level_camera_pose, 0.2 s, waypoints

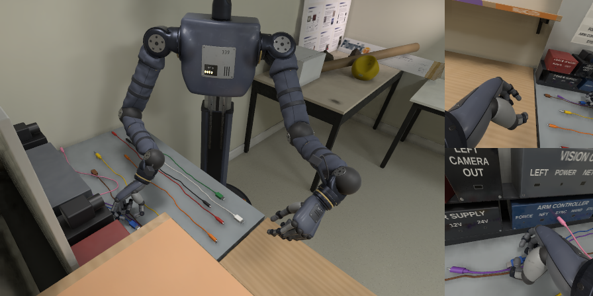R -270 751 585, 15 84 -53, -96 1 -27, 14, tips 17 27 106, 17 67 108, 6 43 74, -10 40 66, -21 39 59. L 173 583 456, -66 71 24, 33 0 94, 17, tips 15 -24 125, 15 -69 125, 6 -43 74, -10 -40 66, -21 -39 60. Base. Camera 786, 4 59 81, 100 -6 0
R433688396515584447404501473014t500500500i500500500m500500500r500500500l500500500 L543646364434571524533500594017t500500500i500500500m500500500r500500500l500500500 B500500500

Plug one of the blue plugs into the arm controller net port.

R433688397523583449408501460014 Lr500500499l501501500
